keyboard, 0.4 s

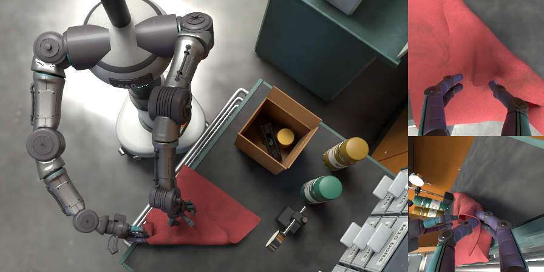R -157 1215 -43, 89 38 -24, -45 78 -43, 0, tips 0 -1 93, 8 4 96, -8 7 96. L -56 1213 9, 23 94 -27, -75 -1 -66, 34, tips 0 23 96, 8 -22 97, -8 -22 96. Camera 1257, 0 98 19, 100 0 0

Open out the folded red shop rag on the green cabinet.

L> d8 f22 s8 x2 thumb 0 -1 0 index 0 1 0 middle 0 1 0
